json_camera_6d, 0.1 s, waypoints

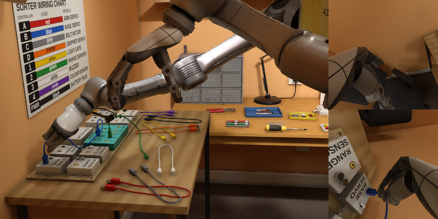R -348 119 1249, -67 67 33, -18 28 -94, 0, tips 18 44 131, 18 56 131, 7 47 76, -11 44 68. L -35 -22 805, 4 96 28, 98 -10 19, 104, tips 9 10 133, 25 -112 135, 6 -113 135, -11 -113 131. Base. Camera 545, -4 -96 -28
{"right": {"position": [-0.348, 0.119, 1.249], "rotation": [0.725, 0.686, 0.069, -0.176, 0.282, -0.943], "gripper": 0.000, "thumb": [0.018, 0.044, 0.131], "index": [0.018, 0.056, 0.131], "middle": [0.007, 0.047, 0.076], "ring": [-0.011, 0.044, 0.068]}, "left": {"position": [-0.035, -0.022, 0.805], "rotation": [-0.207, -0.271, 0.940, 0.978, -0.098, 0.187], "gripper": 0.104, "thumb": [0.009, 0.010, 0.133], "index": [0.025, -0.112, 0.135], "middle": [0.006, -0.113, 0.135], "ring": [-0.011, -0.113, 0.131]}, "base": [0.000, 0.000, 0.000]}

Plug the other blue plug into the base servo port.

{"right": {"position": [-0.342, 0.084, 1.238], "rotation": [0.726, 0.685, 0.063, -0.177, 0.274, -0.945], "gripper": 0.011, "thumb": [0.015, 0.031, 0.134], "index": [0.016, 0.070, 0.135], "middle": [0.007, 0.047, 0.079], "ring": [-0.011, 0.044, 0.072]}, "left": {"position": [-0.035, -0.021, 0.805], "rotation": [-0.207, -0.270, 0.940, 0.978, -0.097, 0.187], "gripper": 0.104, "thumb": [0.009, 0.010, 0.133], "index": [0.025, -0.112, 0.135], "middle": [0.006, -0.113, 0.135], "ring": [-0.011, -0.113, 0.131]}, "base": [0.000, 0.000, 0.000]}
